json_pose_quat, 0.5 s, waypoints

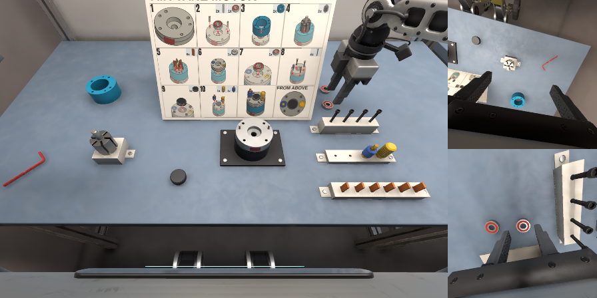R 543 -311 51, 0 0 -100, -100 0 0, 45. L 324 331 303, 0 0 -100, 0 100 0, 110. Base. Head 0 57. Camera 110 0 436, 54 0 -84, 0 -100 0
{"right": {"position": [0.543, -0.311, 0.051], "rotation": [0.001, -0.709, 0.706, 0.001], "gripper": 0.045}, "left": {"position": [0.324, 0.331, 0.303], "rotation": [0.000, -0.001, 1.000, 0.000], "gripper": 0.110}, "base": [0.000, 0.000, 0.000], "head": [0.000, 1.000]}

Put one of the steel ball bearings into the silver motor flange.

{"right": {"position": [0.542, -0.311, 0.032], "gripper": 0.041}, "head": [0.000, 0.998]}
